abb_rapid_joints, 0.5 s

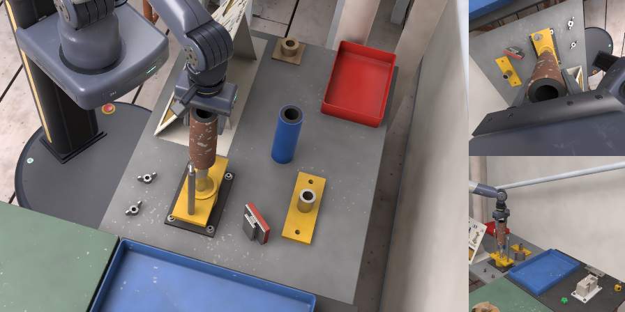R joints 5 25 81 0 75 -124, 500 -35 1044, -1 0 -100, -87 -49 1, 58. Torso joints 490. Base. Camera 1044 -571 2080, -36 42 -83, 70 72 6
MoveAbsJ [4.6,25.1,80.6,0.0,74.9,-124.1], vmax, fine, tool0;
g_MoveTo 57.9;
Set_torso [490.4];
Set_base [0.0,0.0,0.0];

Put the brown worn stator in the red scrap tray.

MoveAbsJ [-1.1,25.8,63.7,0.0,90.7,-118.5], vmax, fine, tool0;
g_MoveTo 47.9;
